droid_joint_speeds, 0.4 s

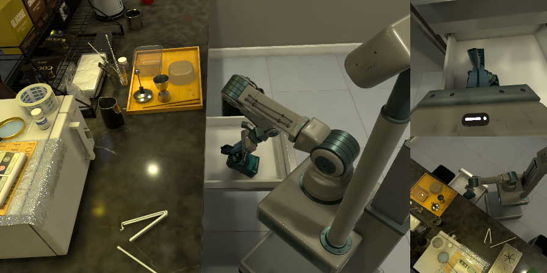R joints -5 80 -32 112 -55 -80 -166, 530 -48 593, 53 54 -66, 71 -70 0, 3. Torso joints 455. Camera -188 703 1830, 52 -43 -74, -69 -72 -6

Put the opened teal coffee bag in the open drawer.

[-0.08, 0.22, 0.18, -0.40, 0.19, 0.25, 0.12, 0.95, 0.000]
